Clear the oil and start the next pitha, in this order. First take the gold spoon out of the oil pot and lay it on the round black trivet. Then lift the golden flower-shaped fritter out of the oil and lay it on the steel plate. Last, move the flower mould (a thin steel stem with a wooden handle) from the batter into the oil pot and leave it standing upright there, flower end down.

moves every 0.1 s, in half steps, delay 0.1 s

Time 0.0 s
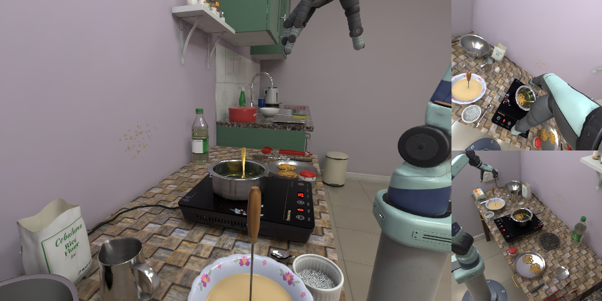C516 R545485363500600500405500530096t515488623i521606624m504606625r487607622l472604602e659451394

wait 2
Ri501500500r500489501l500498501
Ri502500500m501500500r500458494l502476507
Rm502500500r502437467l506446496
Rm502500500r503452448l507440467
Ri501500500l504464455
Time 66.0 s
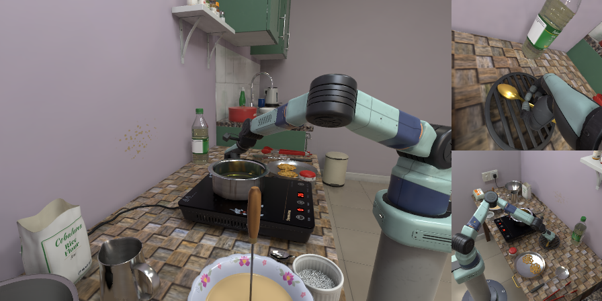C516 R504594488489599494450500587000t518536607i519552608m507545565r489542557l478541552e562512386

R499508499
R499508499
R500500500
hold
hold
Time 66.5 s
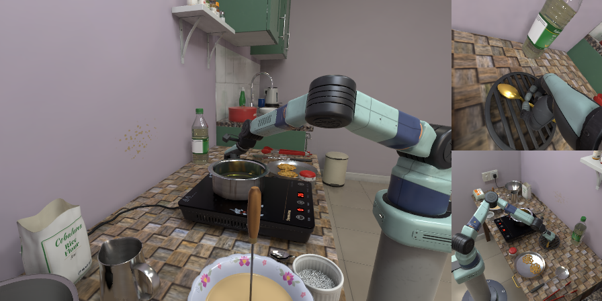C516 R504594488489599494450500587000t518536607i519552608m507545565r489542557l478541552e562512386

hold
hold
hold
Ri500497499
Rt500502499i500499499
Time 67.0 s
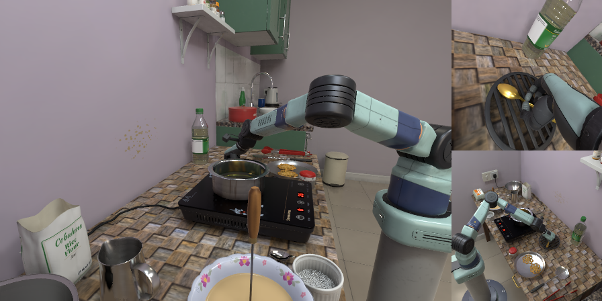C516 R504594488489599494450500587000t518536607i519552608m507545565r489542557l478541552e562512386

Rt500499500i500501500
Rt500497500i500503500
Rt500494500i499505500
Rt499490499i498514500m500500502r500500502l500500502
Rt499493500r501497504l501497503
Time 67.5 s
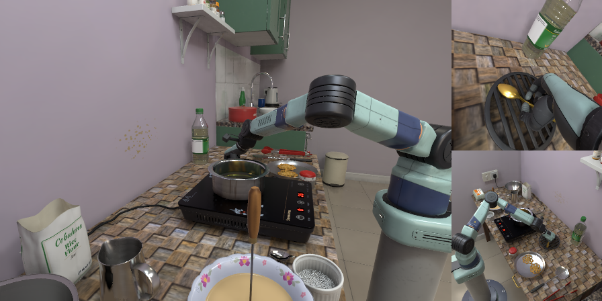C516 R504594488489599494450500587007t518530606i518559608m507545565r490542558l478541552e562512386

Rm500499507r500498506l501498505
Rm500499507l500500503
Rr500501503l500500503
Rm500500503r500500502
Rr500500502l501500502
Rr500500502
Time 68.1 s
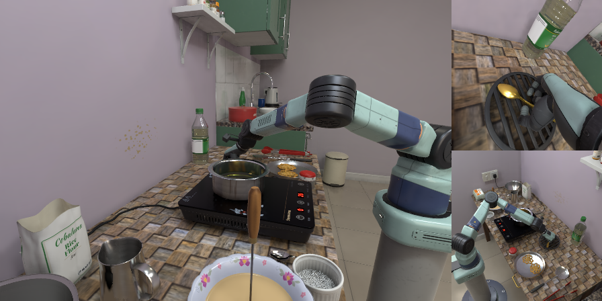C516 R504594488489599494450500587014t517526607i517567608m507544574r490540565l478539558e562512386

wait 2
R500492500
R500484500t500499500i500501500
R501472499
R503462497t500497500i500503500
R503452497500496500500
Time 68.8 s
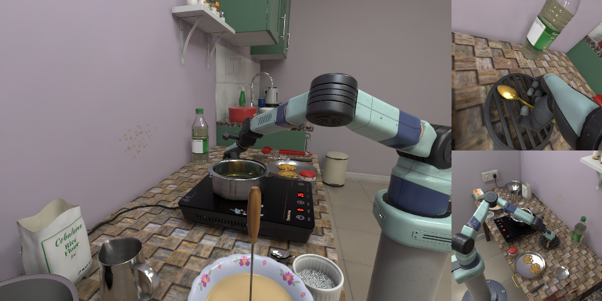C516 R504592488489599494450500587016t517525607i517568608m507544574r490540566l479539559e562511386

R503442494501492499500t499495500i499505499
R503436491501486499500t498494500i499506499
R503432486503480497500t499496500
R503438486503478497500t499493502i499506502
R503446486501478496500t500495503i499505504
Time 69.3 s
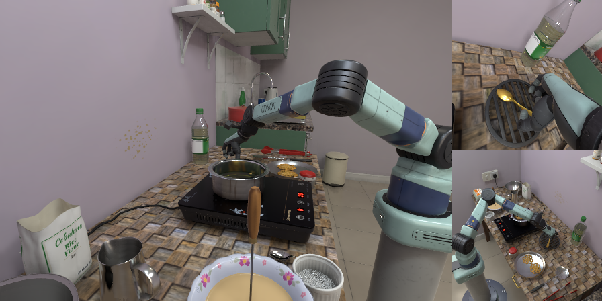C516 R505580487490599495444499583026t516518607i516576607m507544574r490540566l479539559e565505385

R500458489500482497500t499495504i499505505
R500466492500486497500
hold
R500488497500494500500t500499501
hold
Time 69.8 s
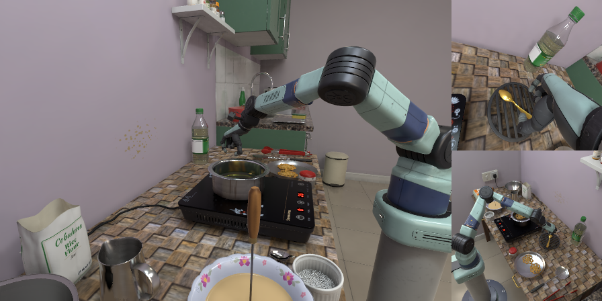C516 R505573485493600494436500576036t515512611i515582613m507544574r490540566l479539559e568498385

hold
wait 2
Rt500500501i500501502
Rt501496506i501506507m499501511
Rt502488511i503515511m498513534
Rt500481510i507519509m499544547
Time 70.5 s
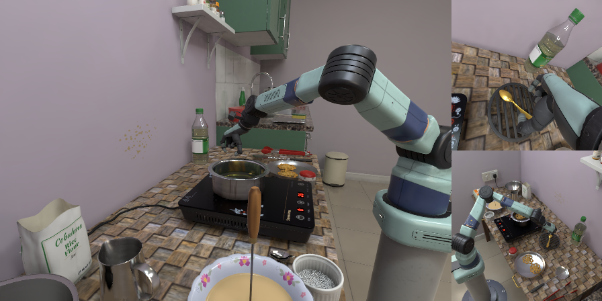C516 R505572485493600494435500576042t516509616i515587619m506543583r490540566l479539559e569498385

Rt499483504i506515503m501557535
Rt500489500i505506500m502541513
Rt500495499m501523501
hold
hold
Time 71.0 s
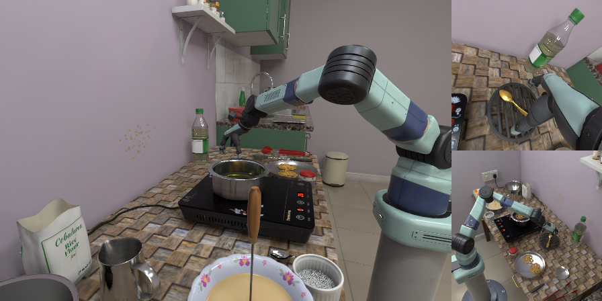C516 R505572485493600494435500576096t516488623i523605624m506601625r490540566l479539559e569498385

R501494493501500499500
R501488487501498499500
R502480474503496497500
R504472467t500501500m500499500
R505464455503494497500
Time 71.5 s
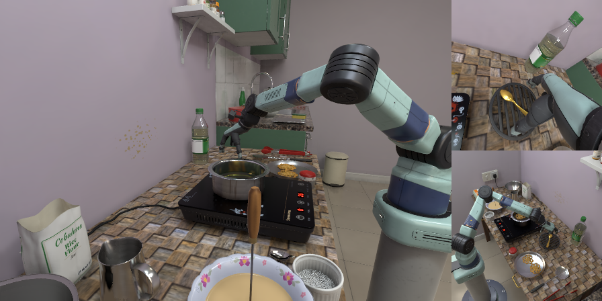C516 R505571483493600495434500575096t515488623i523605624m506606625r490540566l479539559e570497384

R504454446504492496500i500499500
R504446435504490496500m500499500
R503440425506488494500t500501501
R501438418506488494500m500499500
R499438414504488493500i501499501m500499500
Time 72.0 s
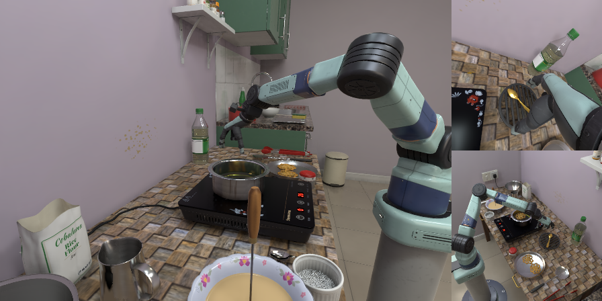C516 R506562472496600497430499572096t515489623i523604624m506605625r490540566l479539559e576493375

R499448411504488493500e544496437
R501458407503490494500
R504470404503490497500
R505478399501492499500
R506482398501492499500
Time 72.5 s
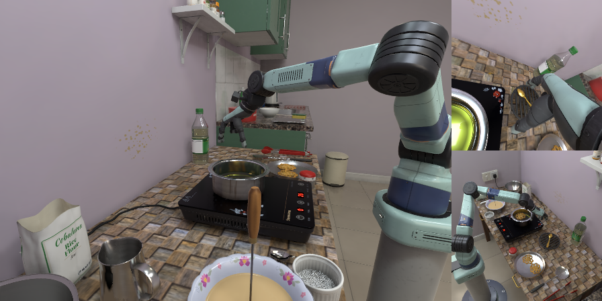C516 R506552455500600500425500566096t516490624i524603625m506604625r490540566l479539559e585492362

R506486395
R506490395500494500500
R505496394499494499500e554516441
R503496395499492499500e551518444
R502494397
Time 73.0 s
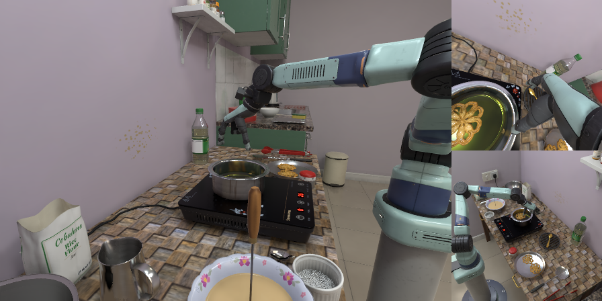C516 R508549434500600501422500563096t516490624i524603625m506604625r490540566l479539559e597493350

R502496400500494500500
R504502404500494500500
R504514418500494500500
R504520432
R503530453
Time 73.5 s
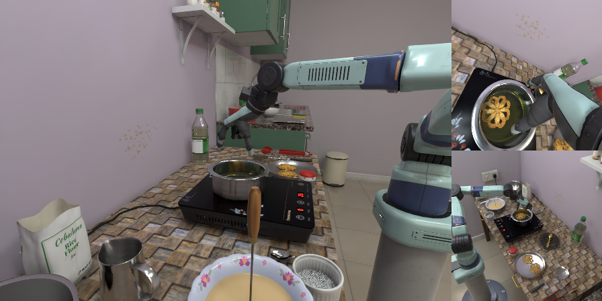C516 R508550414500600501419500559096t516490624i524603625m506604625r490540566l479539559e607497339

R502536469
R501536484e503518489
R501530493e498514493
R500520497e498510496
Re499504499
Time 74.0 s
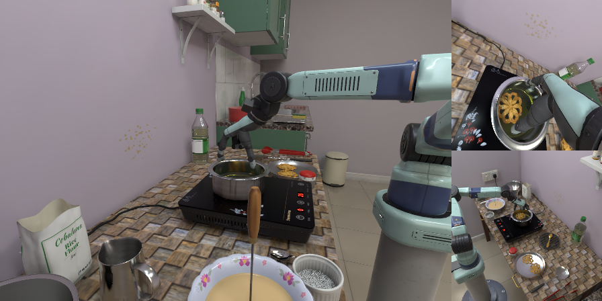C516 R509556408500600500419500558096t516490624i524603625m506604625r490540566l479539559e609500337

hold
hold
hold
R500500500500498500500
R501502501500498503500
R503506503502496504500
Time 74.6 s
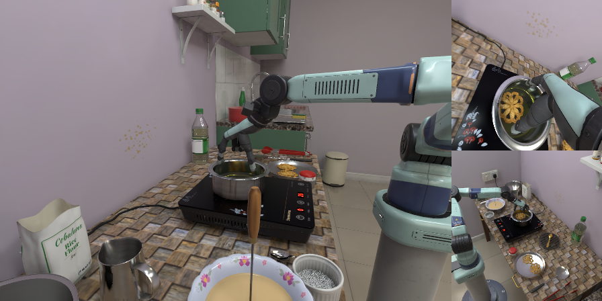C516 R509557408500600500419500558096t516490624i524603625m506604625r490540566l479539559e609500337

R504510504502494504500
R504514504503494506500
R504514504503494506500
R506514503503494506500
R506514503503494506500
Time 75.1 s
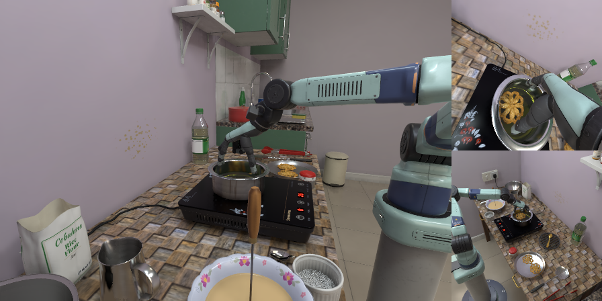C516 R509559409497600502417496555096t516490624i524603625m506604625r490540566l479539559e610499336

R504514501
R503516503502496504500
R503516503
R501516501
R501514501
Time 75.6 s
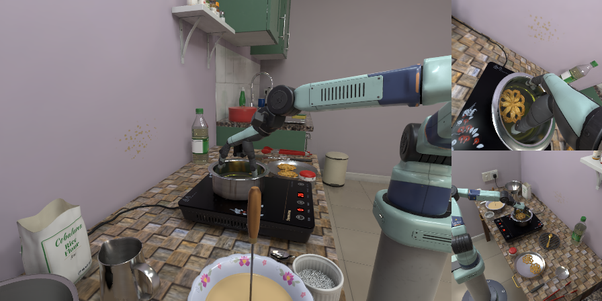C516 R510562410494600503415494553096t516490624i524603625m506604625r490540566l479539559e611498337

R501514501501500501500
R500514500
R500516497
R500516497e496508496
R500516497e494508497
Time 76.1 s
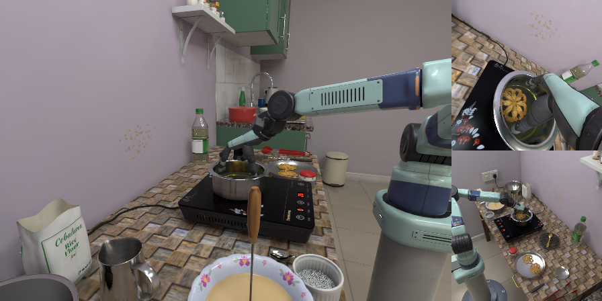C516 R510565409493600503415493553096t516490624i524603625m506604625r490540566l479539559e611499336

R499516499e494508497
R499516499e494506500
R499516501e494504500
R500514500e494504500
R500514500e494504500
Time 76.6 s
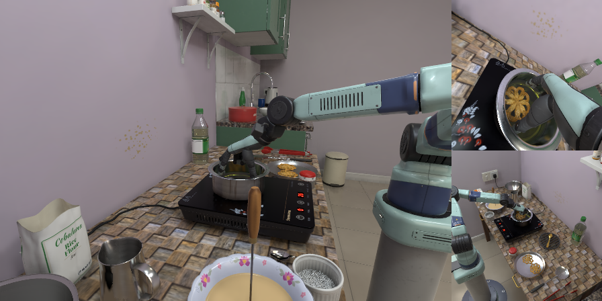C516 R510568409493600503415493553096t516490624i524603625m506604625r490540566l479539559e610500336

R501516499e497504500
R500516500e497504500
R501516499e497504500
R501516499m500499500e497504500
R501516499e497504500
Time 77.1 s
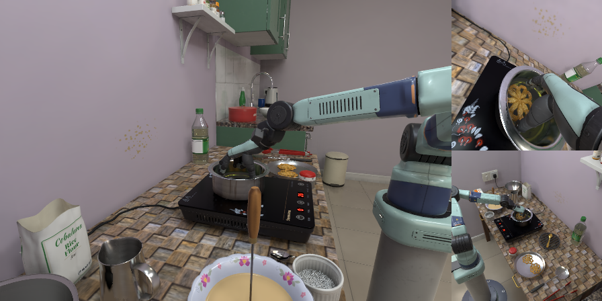C516 R510571409493600503415493553096t516490624i524603625m506604625r490540566l479539559e610500336

R499514499e496506499
R496514496t500501500i500499500m500499500e496506499
R494510494e496508499
R494508492t499502500m500499500e497508497
R494504492m500499500e497508497
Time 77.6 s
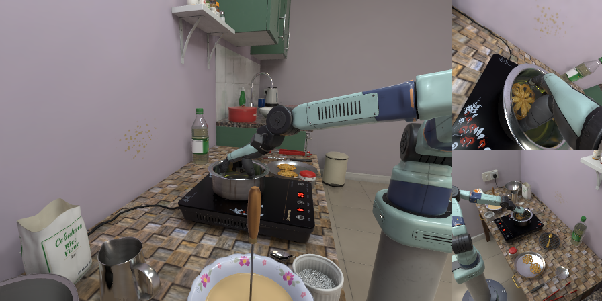C516 R509574409493600503415493553096t516491624i524602625m506603625r490540566l479539559e609502336

R494504492e499506499
R496502496e499504499
Re497502500
hold
hold
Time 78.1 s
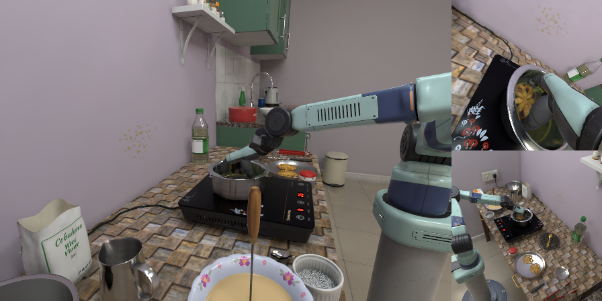C516 R509574408493600503415493553095t515492624i524602625m506602625r490540566l479539559e609503335

Rt500507501i500494500m500495500
hold
Rt500506500i500495500m500495500
Rt500499500i499500500m500495500
Rt500499500m500495500
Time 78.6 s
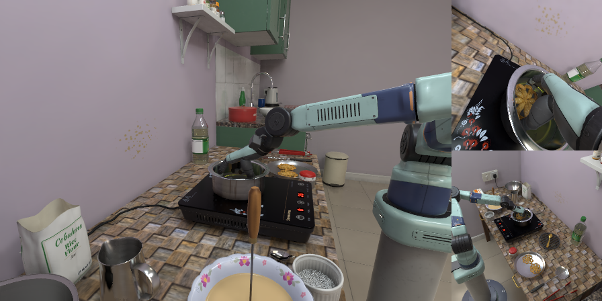C516 R509574408493600503415493553084t515497624i524598625m506595625r490540566l479539559e609503335

Rm500495500
Rm500495500
Ri501500500m500495500
Rm500495500
Rt500503501i500498501m500499500
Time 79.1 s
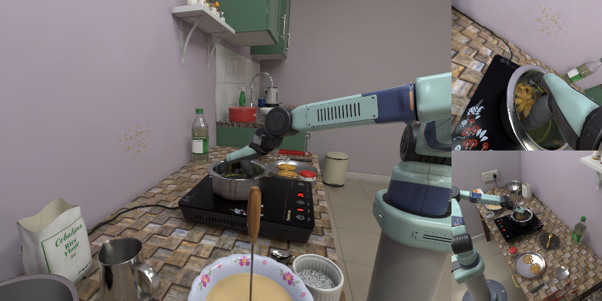C516 R509574408493600503415493553083t515496624i524598625m506590625r490540566l479539559e609503335

Rt500506501i500497501m500499500r500500498l500500499
Rr500500497l500500498
Rr500500497l500500497
Rr500500497
Rl500501498
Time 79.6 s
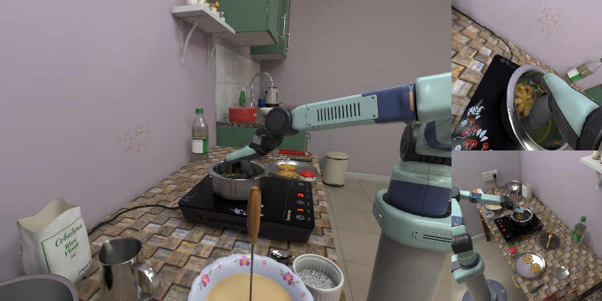C516 R509574408493600503415493553082t515497625i524597626m506590625r490540563l479539557e609503335

Rr500501498
hold
hold
R501498501
R502494504
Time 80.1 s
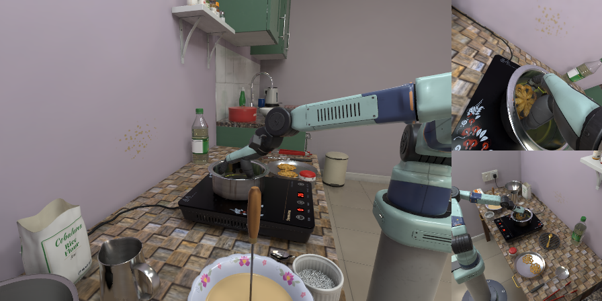C516 R509574408493600503415493553082t515497624i524597626m506590625r490541561l478540555e609503335

R502490507
R503486508
R503482511
R505476513
R505472513
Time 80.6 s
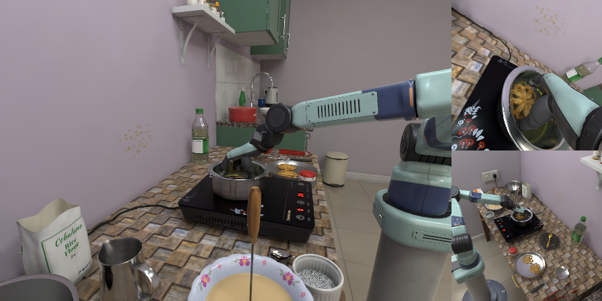C516 R509572409493600503415493553082t515497624i524597626m506590625r490541561l478540555e609501336

R506466511
R504464510
R503460508
R502462507
R500460506
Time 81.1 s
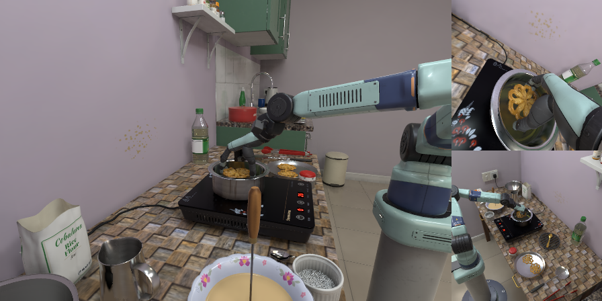C516 R510565411493600503415493553082t515497624i524597626m506590625r490541561l478540555e610498337

R500462506e503492503
R502462504e503492503
R502464504e503492503
R504466504e506490503
R503472503e504492504
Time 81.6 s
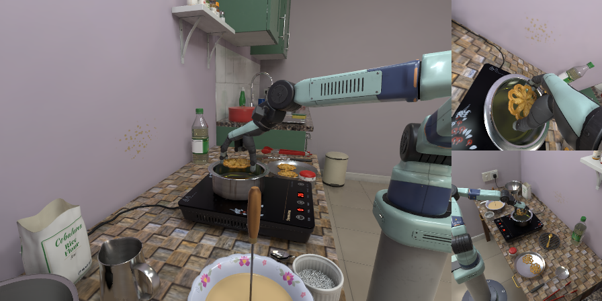C516 R510558412493600503415493553082t515497624i524597626m506590625r490541561l478540555e611496338

R503476503e503492503
R501482501e503494503
R500486503e500496503
Re499498501
R500496503
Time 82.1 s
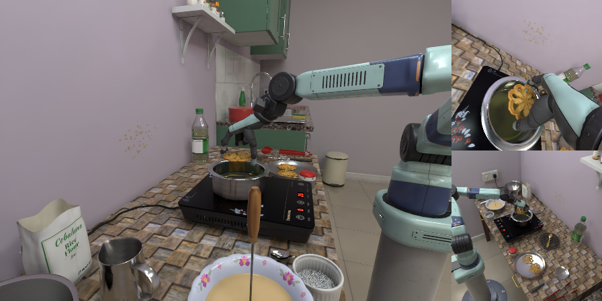C516 R511554413493600503415493553082t515497624i524597626m506590625r490541561l478540555e612495338

hold
hold
R504498504
R510498510500504500500
R519498518500506500500
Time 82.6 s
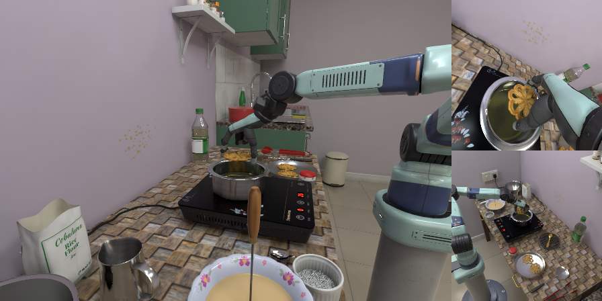C516 R511553413493600503415493553082t515497624i524597626m506590625r490541561l478540555e612495338

R523498525500510500500
R532500533499512499500
R539498540499516499500
R548498548499520499500e500510494
R554498557500522500500
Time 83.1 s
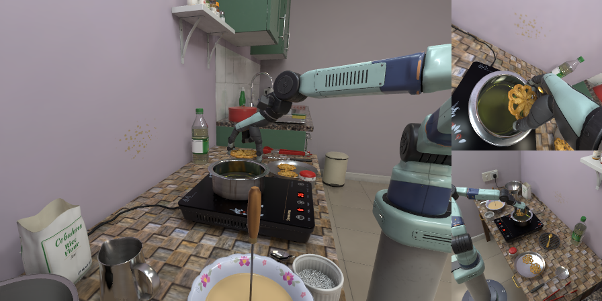C516 R516553419494600503419493559082t515497624i524597626m506590625r490541561l478540555e613494338

R558498561501524499500
R559496562501524499500
R558494561501524499500
R556494560500524500500
R555496561499526499500e484512502
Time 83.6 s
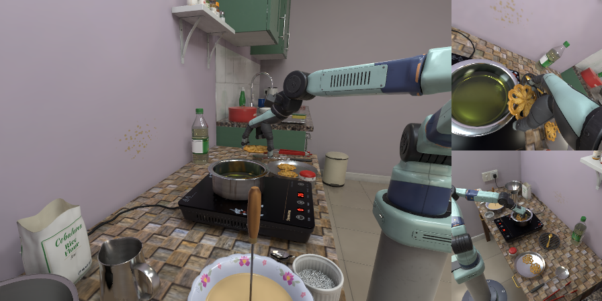C516 R528552431495600504430493571082t515497624i524597626m506590625r490541561l478540555e613496337

R554498562499526499500e479512502
R558502564500526497500e477512503
R561504561501524499500e480508506
R561508561501524499500e479506508
R561512561500524500500e475506509
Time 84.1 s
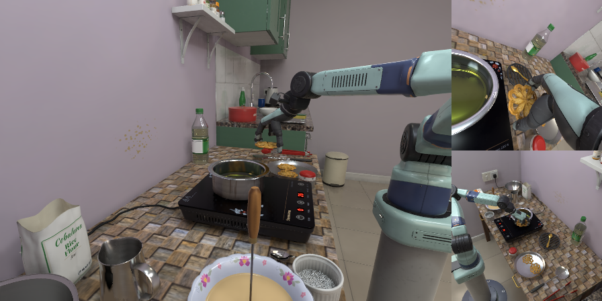C516 R539552443496600505443494582082t515497624i524597626m506590625r490541561l478540555e609497338

R555518561499524499500e468508513
R551522560499524499500
R551524560499524499500
R552524558500524500500
R555524558500524500500
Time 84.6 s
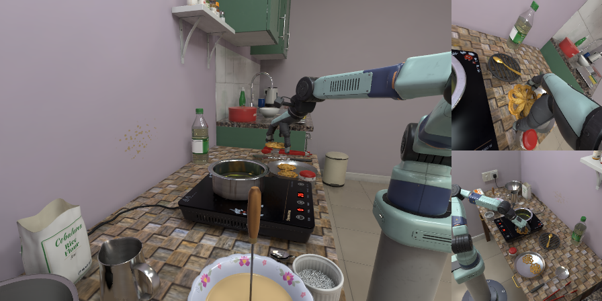C516 R550556455497600504457495590082t515497625i524597626m506590625r490541561l478540555e603498341

R556524560500524500500e460506525
R554524560499524499500
R554524562499524499500
R554524562500524500500
R555522564500524500500e453500541
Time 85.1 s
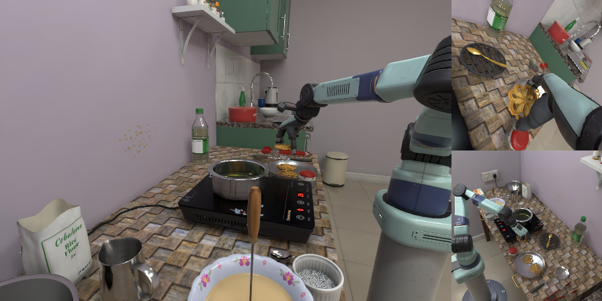C516 R560561467498600504472496596082t515497625i524597626m506590625r490541561l478540555e596498346

R555524561500524500500e451504542
R556524560501524499500
R555524558500524497500
R554524557499524499500
R555524558499524499500
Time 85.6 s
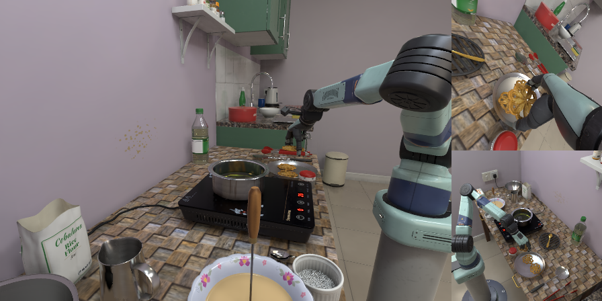C516 R571565479499600504488496599082t515497625i524597626m506590625r490541561l478540555e586499355

R555526558500522500500e455500559
R554530554500522500500
R549536547500520500500
R543544541500518500500
R538552536500516500500
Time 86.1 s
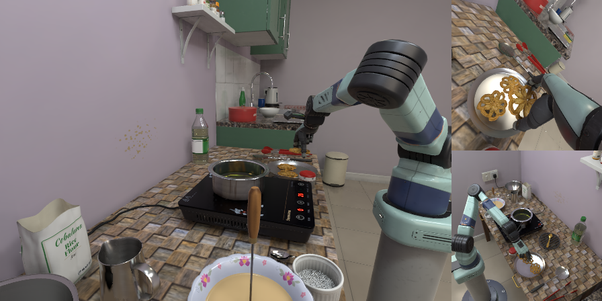C516 R581571489500600503503497600082t515497625i524597626m506590625r490541561l478540555e578498366

R533556529500512500500
R530556521500510500500e475504543
R523552514e481504537
R519546509500506500500
R513538507
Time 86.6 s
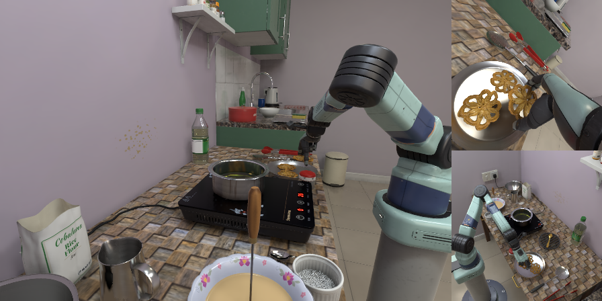C516 R588583494500600503511497599082t515497624i524597626m506590625r490541561l478540555e571499377

R513528507
R507518504
hold
hold
hold
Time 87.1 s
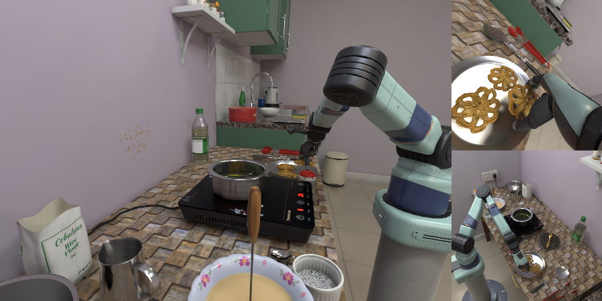C516 R589586495500600503512497599082t515497625i524597626m506590625r490541561l478540555e570499380

hold
R500502500
R500506500
R500510500
R500514500
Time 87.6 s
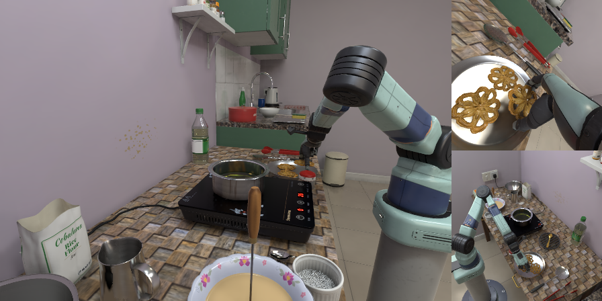C516 R589587495500600503512497599082t515497625i524597626m506590625r490541561l478540555e570499380

R499516501
R500514503
R500514503
R500516500
R500516500
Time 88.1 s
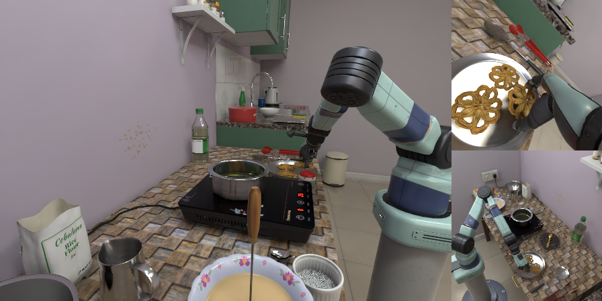C516 R589590496500600503512497599082t515497625i524597626m506590625r490541561l478540555e569499382

R503514500
R501512501
R501510501
R499510501
hold
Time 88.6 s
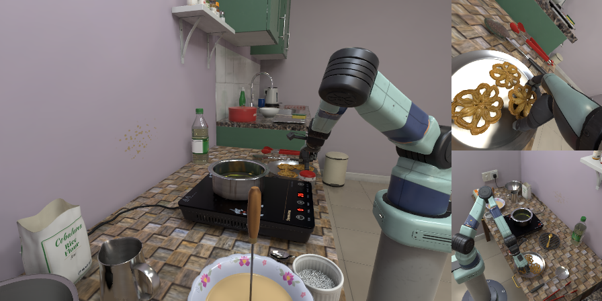C516 R589592496500600503512497599082t515497625i524597626m506590625r490541561l478540555e569499383

R497508500
R500506500
R500506500
R503506500
hold
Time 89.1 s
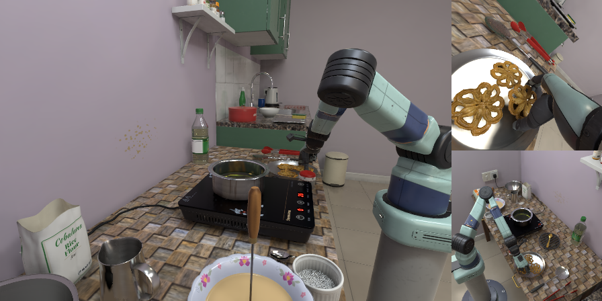C516 R589594496500600503512497599082t515497625i524597626m506590625r490541561l478540555e568499384

R500500500
hold
hold
hold
hold
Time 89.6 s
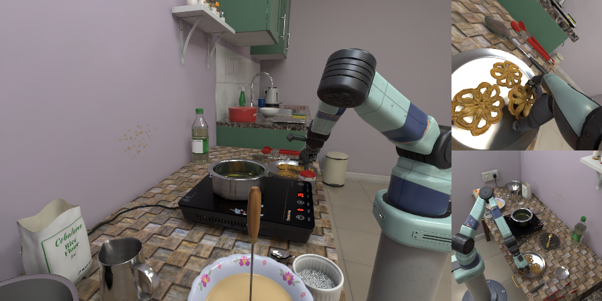C516 R589594496500600503512497599082t515497624i524597626m506590625r490541561l478540555e568499384

hold
hold
Rt500502500i500499500m500499500
Rt500499500i500501500m500501500
Rt500497500i500503500m500503500
